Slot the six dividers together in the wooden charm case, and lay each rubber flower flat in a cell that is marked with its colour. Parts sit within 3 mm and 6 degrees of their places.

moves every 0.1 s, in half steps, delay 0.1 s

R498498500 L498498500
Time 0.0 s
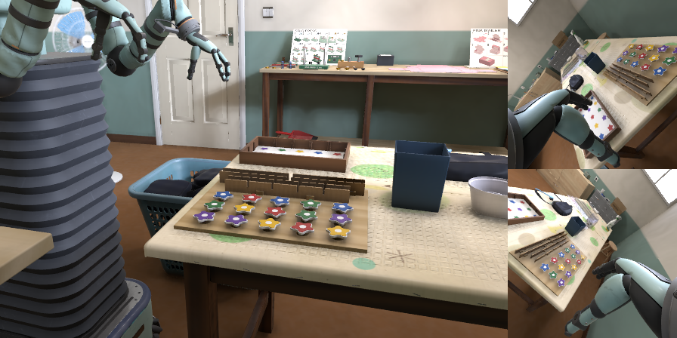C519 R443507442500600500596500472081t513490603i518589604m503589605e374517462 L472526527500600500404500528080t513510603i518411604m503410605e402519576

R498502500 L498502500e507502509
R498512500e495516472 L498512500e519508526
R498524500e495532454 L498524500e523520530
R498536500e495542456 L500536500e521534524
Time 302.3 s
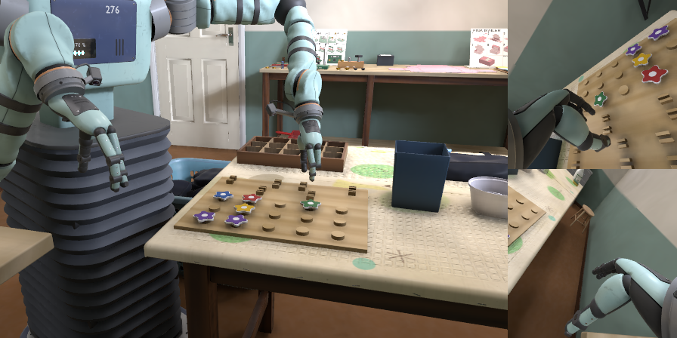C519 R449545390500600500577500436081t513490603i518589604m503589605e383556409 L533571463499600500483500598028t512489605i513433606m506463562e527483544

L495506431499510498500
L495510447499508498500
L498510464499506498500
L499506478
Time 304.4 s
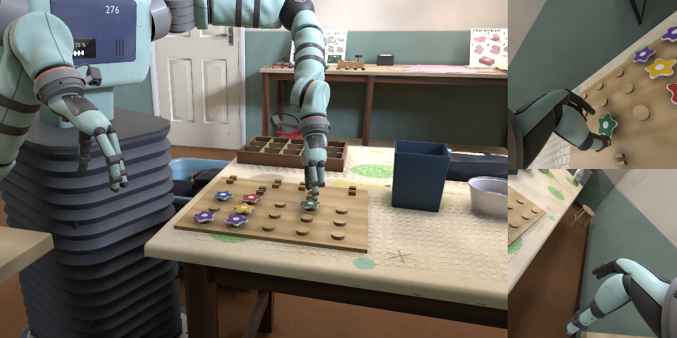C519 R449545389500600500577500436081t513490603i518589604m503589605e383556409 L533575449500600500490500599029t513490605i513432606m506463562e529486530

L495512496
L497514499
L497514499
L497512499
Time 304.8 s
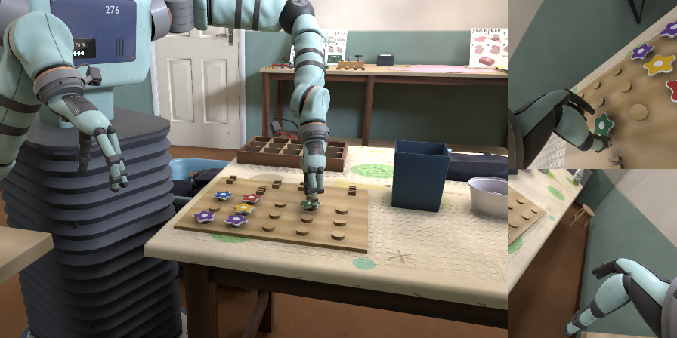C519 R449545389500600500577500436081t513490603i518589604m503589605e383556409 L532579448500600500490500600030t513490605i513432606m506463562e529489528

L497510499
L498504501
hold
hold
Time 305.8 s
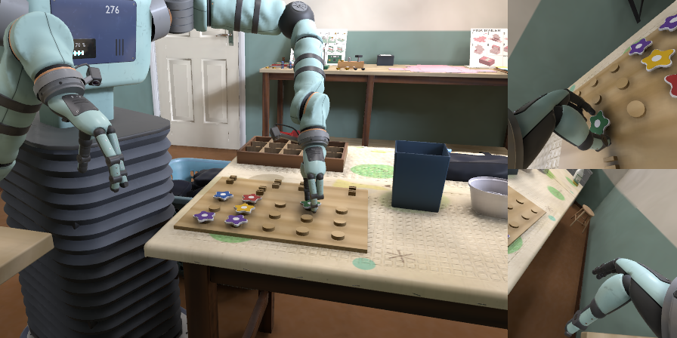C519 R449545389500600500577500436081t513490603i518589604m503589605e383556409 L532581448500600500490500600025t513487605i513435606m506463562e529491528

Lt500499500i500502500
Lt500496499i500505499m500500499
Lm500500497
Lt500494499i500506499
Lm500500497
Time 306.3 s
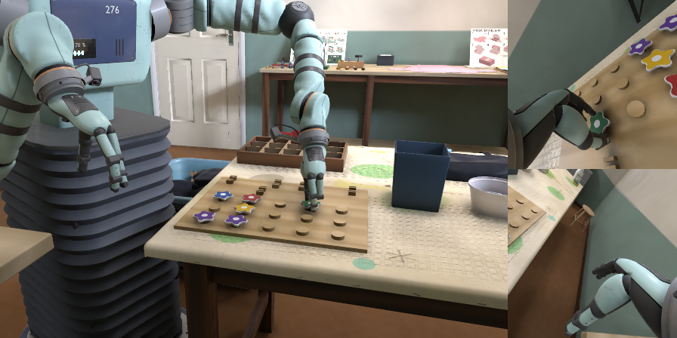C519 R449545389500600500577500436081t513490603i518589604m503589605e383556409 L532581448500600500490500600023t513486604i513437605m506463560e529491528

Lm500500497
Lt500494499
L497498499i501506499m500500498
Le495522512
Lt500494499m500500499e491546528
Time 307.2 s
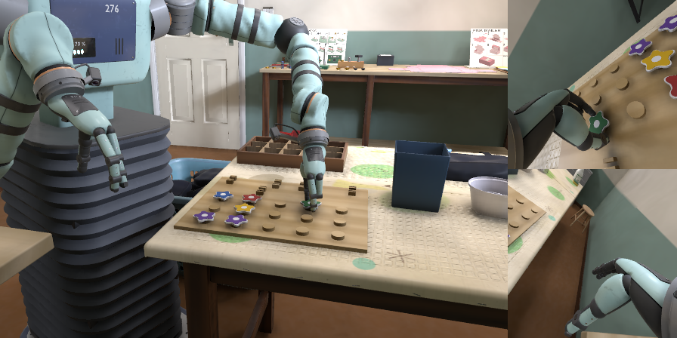C519 R449545390500600500577500436081t513490603i518589604m503589605e382556409 L532581448500600500491500600022t513485604i513438605m506463556e525505537

Lt501492499i501508499e471572521
Lt500491499m500499498e466574517
Le459576509
Le454578504
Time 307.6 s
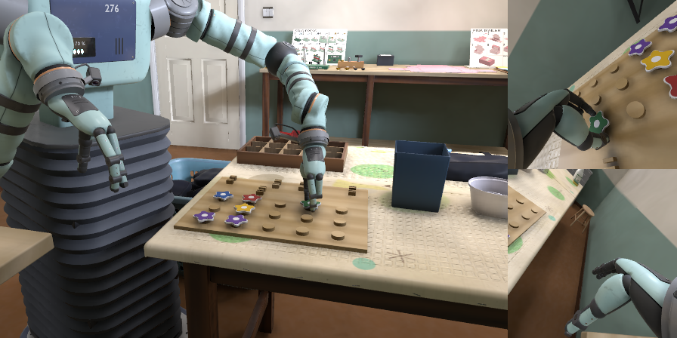C519 R449545389500600500577500436081t513490603i518589604m503589605e382556409 L532581448499600500491500600022t513485604i513438605m506462554e517521541

Lt501492499m500500499e449580495
Le444578486
L499496498e438576476
L499494498e450556473
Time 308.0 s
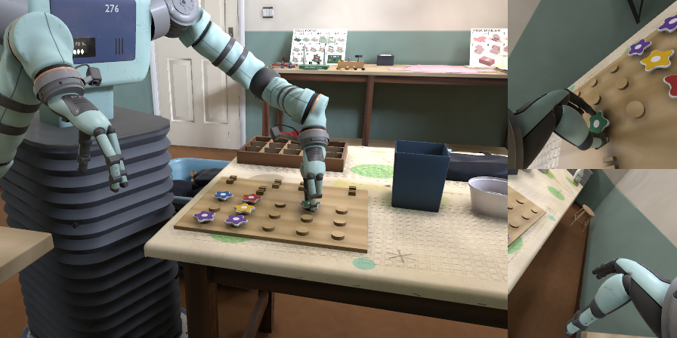C519 R449545389500600500577500436081t513490603i518589604m503589605e382556409 L532581448499600500491500600022t513485604i513438605m506462553e505538539

L497490499
L497482499
L499476503
L497470511
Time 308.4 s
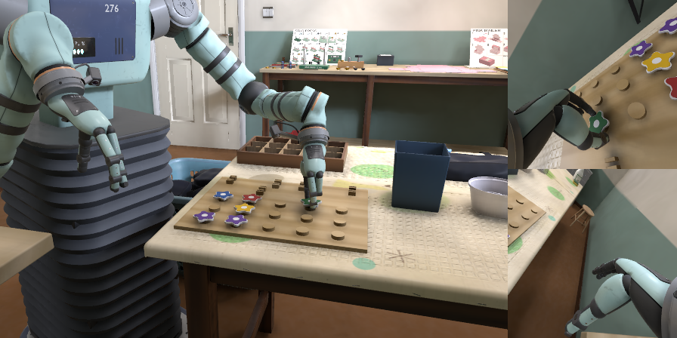C519 R449545389500600500577500436081t513490603i518589604m503589605e382556409 L532579448500600500490500600022t513485604i513438605m506462553e503540538

L495466524500498500500
L496468537500494500500
L496470549500494500500e494492542
L493476560500494500500
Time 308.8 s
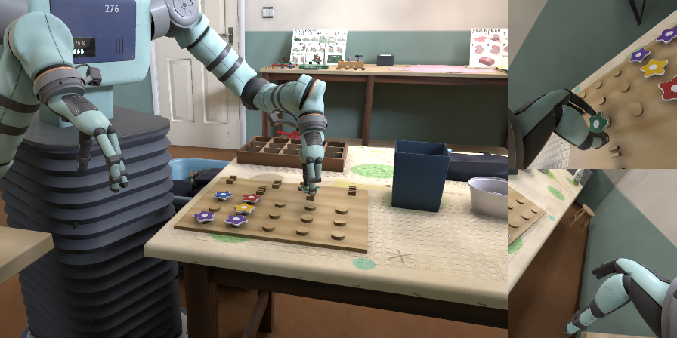C519 R449545389500600500577500436081t513490603i518589604m503589605e382556409 L532572454500600500488500599022t513485604i513438605m506462553e503538546

L490488570500490500500
L488496580500490500500
L490498584501490502500
L491500586501488502500
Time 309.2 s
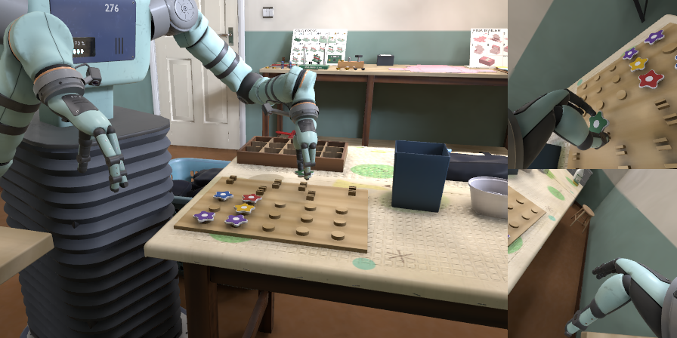C519 R449545390500600500577500436081t513490603i518589604m503589605e382556409 L530570471500600499481501598022t513485604i513438605m506462553e498535563

L491498588500488500500e457484573
L489496589500490500500
L488496592501490502500
L490496591503490501500
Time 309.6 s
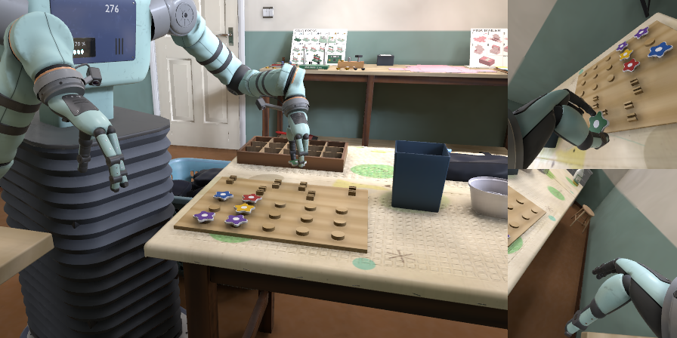C519 R449545390500600500577500436081t513490603i518589604m503589605e383556409 L528570490500600499472501596022t513485604i513438605m506462553e487530580

L491498588502488499500e442474556
L491500588500488500500
L492500590500490500500
L493500589502490499500e440474539
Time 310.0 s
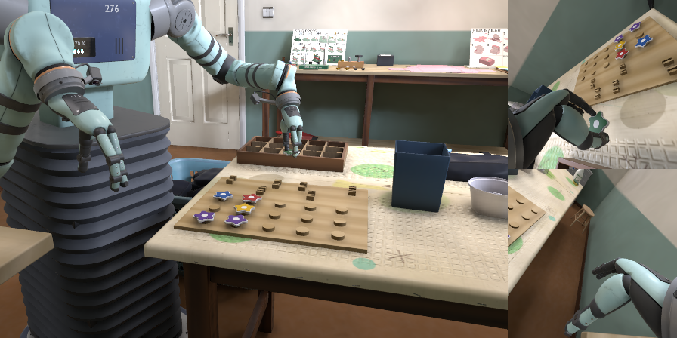C519 R449545390500600500577500436081t513490603i518589604m503589605e382556409 L526570510500600499464501593022t513485604i513438605m506462553e473523592

L493500585503488501500
L493500585501488502500
L492498587500488500500
L491494588502488499500e440480520
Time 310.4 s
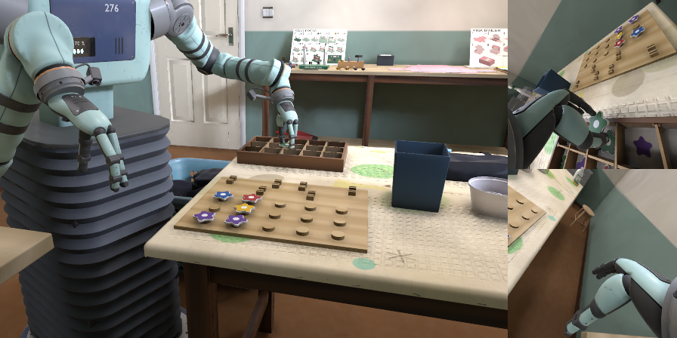C519 R449545390500600500577500436081t513490603i518589604m503589605e382556409 L525571530500600499456500590022t513485604i513438605m506462553e460517599

L488494588502490499500
L489498582500490500500
L493500576500490500500
L493502564502492499500
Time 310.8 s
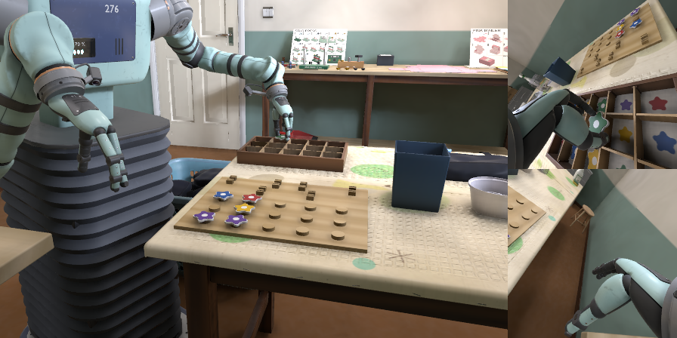C519 R449545390500600500577500436081t513490603i518589604m503589605e383556409 L523570549500600499449501586022t513485604i513438605m506462553e448513602

L494504550502492499500
L495506535
L497502523
L498500513503498501500
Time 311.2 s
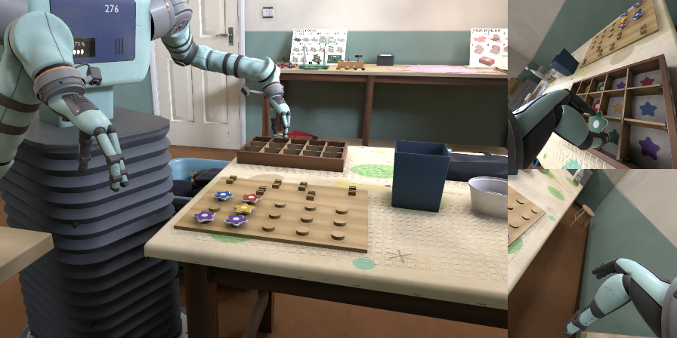C519 R449545390500600500577500436081t513490603i518589604m503589605e383556409 L523572559500600499445501584022t513484604i513438605m506462553e444513602

hold
L497496499500500500500
hold
hold
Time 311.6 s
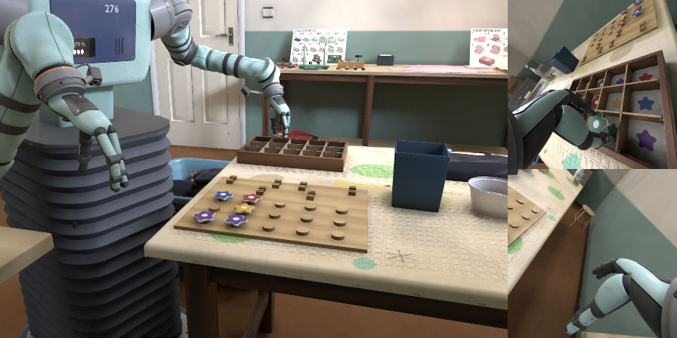C519 R449545390500600500577500436081t513490603i518589604m503589605e383556409 L523572560500600500445500583022t513484604i513438605m506462553e444513602

hold
hold
hold
L499496498
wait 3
L496500500498498501500t502492499
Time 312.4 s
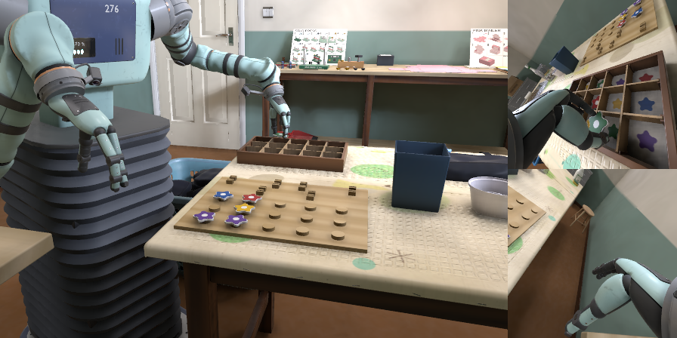C519 R449545390500600500577500436081t513490603i518589604m503589605e383556409 L523572560500600500445500583022t513484604i513438605m506462553e444513602

L497504502498496504500
L497506502498494504500
L497506502498494504500
L496506500
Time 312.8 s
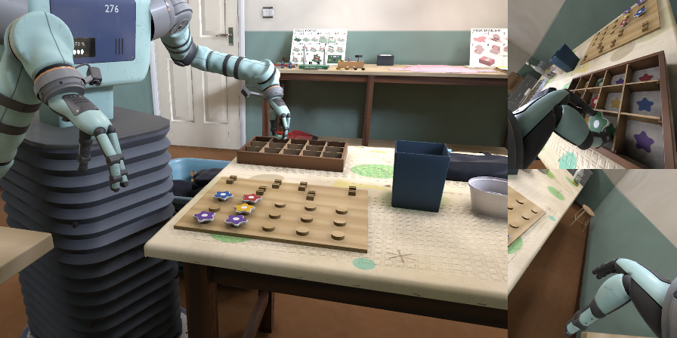C519 R449545390500600500577500436081t513490603i518589604m503589605e383556409 L522574560497600498442500581022t514484604i513438605m506462553e444513602

L497506499
hold
hold
L497498499
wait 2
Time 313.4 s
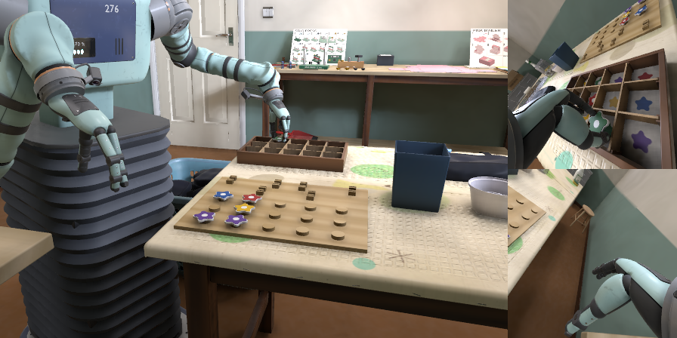C519 R449545390500600500577500436081t513490603i518589604m503589605e383556409 L522576560497600498441500581021t514484604i513438605m506462553e444514601

hold
Lt500496500i500504500
Lt500501500i500501500
Li500499500
Lt500502500i500498500
L498496501t500502500i500498500
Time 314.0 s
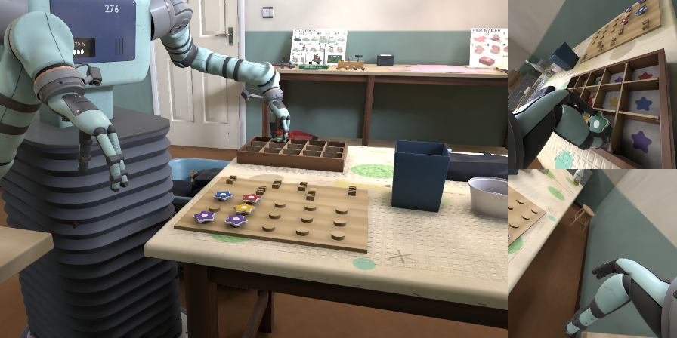C519 R449545390500600500577500436081t513490603i518589604m503589605e383556409 L522576560497600498441500581024t514485604i513436606m506462553e444514601

Lt500503500i500498500
Lt500503500
Lt500504500
hold
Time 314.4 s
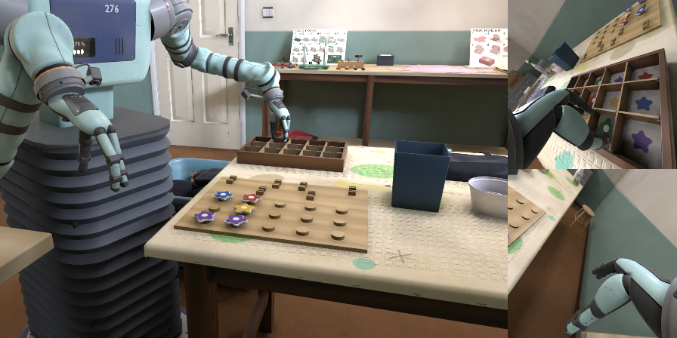C519 R449545390500600500577500436081t513490603i518589604m503589605e383556409 L522575560497600498441500581026t514487604i513434606m506462553e444514601

Lt501504500
Lt501504500
hold
Lt501504500
Lt501504500
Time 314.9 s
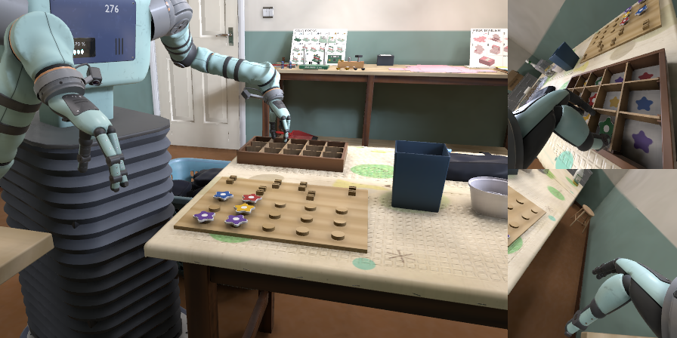C519 R449545390500600500577500436081t513490603i518589604m503589605e383556409 L522575560497600498442500581027t514488604i513434606m506462553e444514601

Lt501505500
hold
hold
hold
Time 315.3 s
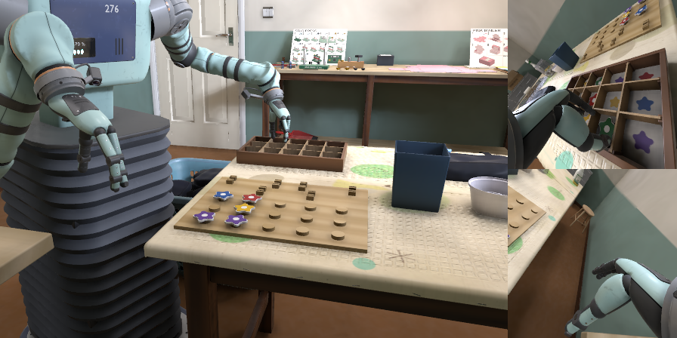C519 R449545390500600500577500436081t513490603i518589604m503589605e383556409 L522575560497600498442500581028t514489604i513434606m506462553e444514601

hold
Lt502503501
L498490501
L497482499
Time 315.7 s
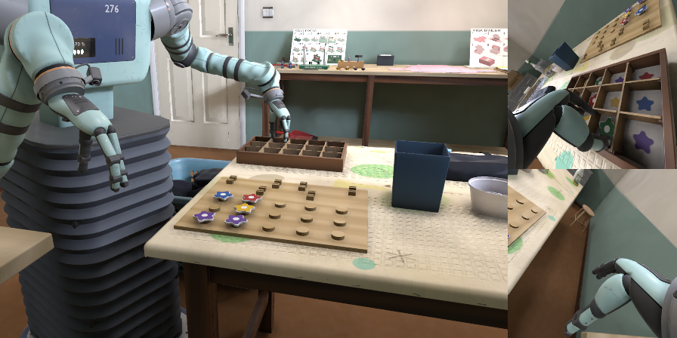C519 R449545390500600500577500436081t513490603i518589604m503589605e383556409 L522575560497600498442500581030t515490605i513434606m506462553e444514602

L496478493t500499500i500499500m500501502
L493478483500498500500t498497500m500501506
L491484468m500502506
L489492453500496500500t498498500m500500506e502508496
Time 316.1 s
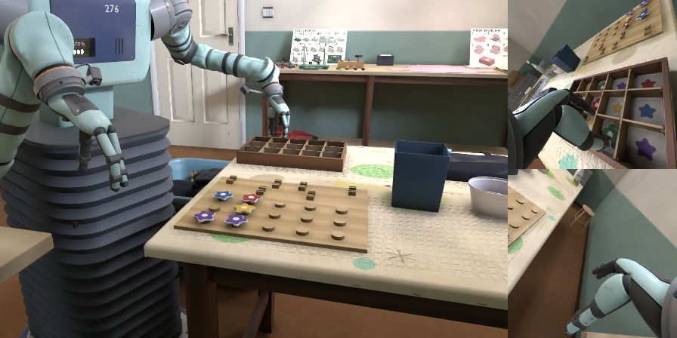C519 R449545390500600500577500436081t513490603i518589604m503589605e383556409 L521571556497600498441500581028t514489605i513434606m506464558e445511602

Re498498501 L487496441500496500500
L482494432500496500500m499500503
L481496423499494498500
L480498417499492498500m500500501e512538481
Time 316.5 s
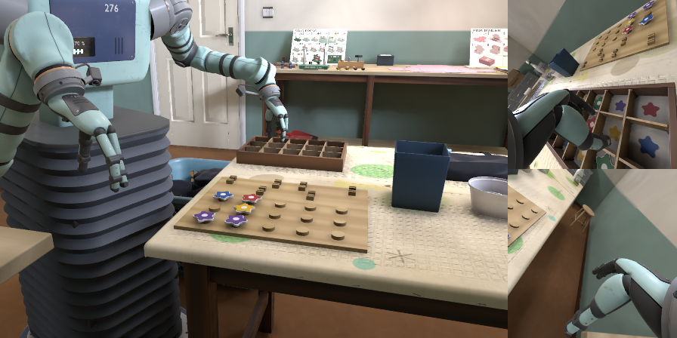C519 R449545390500600500577500436081t513490603i518589604m503589605e382556409 L518571541497600498438499578027t513489605i513434606m505464562e447515601

L480498412500494500500
L479496411500494500500e522554469
L478496409500494500500
L475496408499494498500
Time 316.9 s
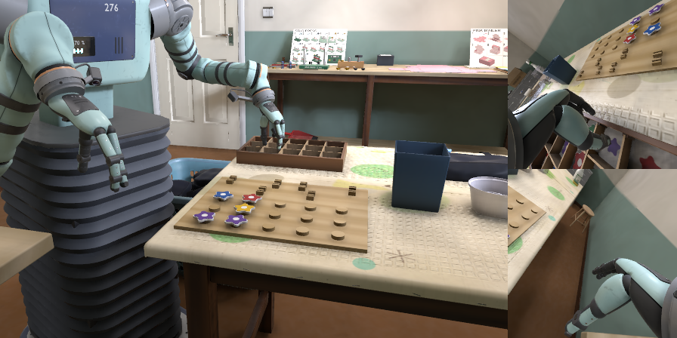C519 R449545390500600500577500436081t513490603i518589604m503589605e382555409 L514571521497600499434499575027t513489605i513434606m505464562e451527594

L475496408499494498500
L475496408500494500500e528572436
L476496410500494500500
L478494409500492500500
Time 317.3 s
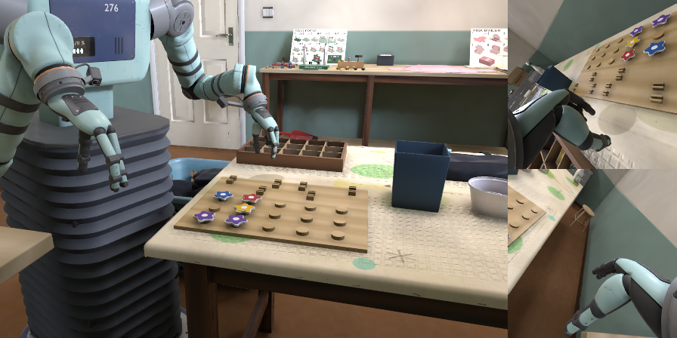C519 R449545390500600500577500436081t513490603i518589604m503589605e383556409 L509571501498600499430500571027t513489605i513433606m505464562e457542580

L481494410500494500500
L479498411500494500500
L479498411500494500500
L479498411499494498500
